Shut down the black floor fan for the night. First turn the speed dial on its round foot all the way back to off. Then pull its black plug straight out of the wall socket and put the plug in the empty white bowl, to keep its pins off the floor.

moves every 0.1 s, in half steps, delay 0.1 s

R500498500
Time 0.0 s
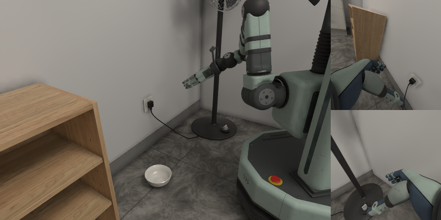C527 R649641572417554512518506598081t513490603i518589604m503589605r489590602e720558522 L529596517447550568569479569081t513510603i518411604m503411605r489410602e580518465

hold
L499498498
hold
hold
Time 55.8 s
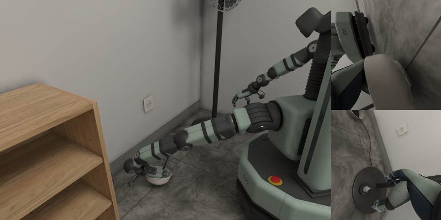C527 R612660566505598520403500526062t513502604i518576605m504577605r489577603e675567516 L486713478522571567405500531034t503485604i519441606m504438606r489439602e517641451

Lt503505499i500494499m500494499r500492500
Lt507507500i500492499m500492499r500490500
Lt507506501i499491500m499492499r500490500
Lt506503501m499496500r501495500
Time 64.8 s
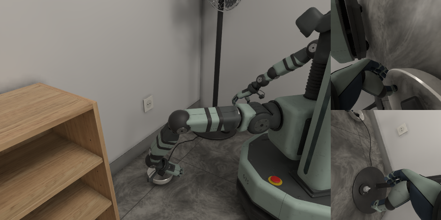C527 R612660566505598520403500526062t513502604i518576605m504577605r489577603e675567516 L504712478503578563404486522032t513483604i517439605m503439605r490439602e512610436

L501490497
L500482496
L499474491
L499460484
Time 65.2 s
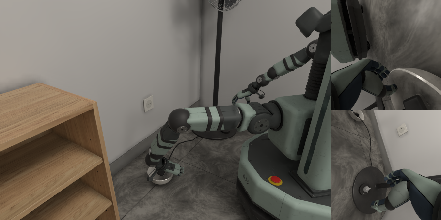C527 R612660566505598520403500526062t513502604i518576605m504577605r489577602e675567516 L504708477503578563404486522032t513483604i517439605m503439605r490439602e512606435

L501444478
L502436466
L507436448
L511444431
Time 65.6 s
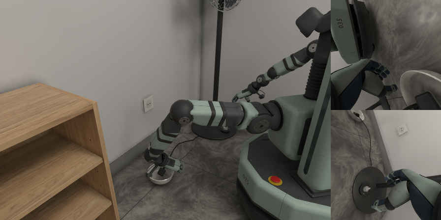C527 R612660566505598520403500526062t513502604i518576605m504577605r489577603e675567516 L505696470503578563404486522032t513483604i517439605m503439605r490439602e515594431

L515456419
L518468416
L517472418
L514476429
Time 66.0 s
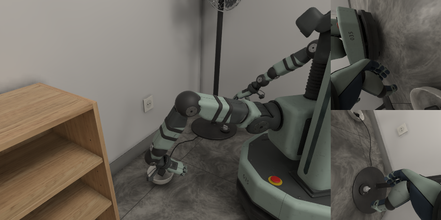C527 R612660566505598520403500526062t513502604i518576605m504577605r489577603e675567516 L508689453503577563403486522032t513483604i517439605m503439605r490439602e520586426

L510482449e508486497
L507490470e503492505
Le501498502
hold
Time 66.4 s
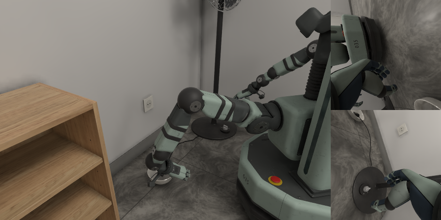C527 R612660566505598520403500526062t513502604i518576605m504577605r489577603e675567516 L509686445503577563403486522032t513483604i517439605m503439605r490439602e521583425

hold
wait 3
L500500500
hold
hold
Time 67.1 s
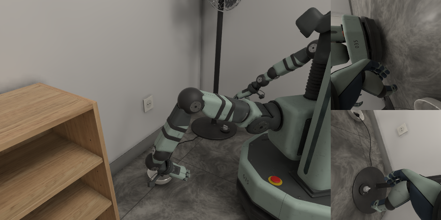C527 R612660566505598520403500526062t513502604i518576605m504577605r489577603e675567516 L509687445503577563403486522032t513483604i517439605m503439605r490439602e521584425

hold
hold
hold
hold
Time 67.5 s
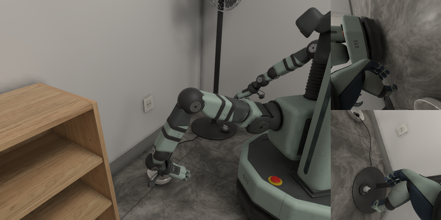C527 R612660566505598520403500526062t513502604i518576605m504577605r489577603e675567516 L509687445503577563403486522032t513483604i517439605m503439605r490439602e521584425

hold
hold
hold
hold
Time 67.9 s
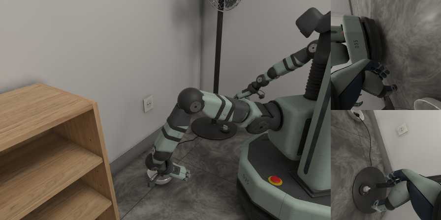C527 R612660566505598520403500526062t513502604i518576605m504577605r489577603e675567516 L509687445503577563403486522032t513483604i517439605m503439605r490439602e521584425

done
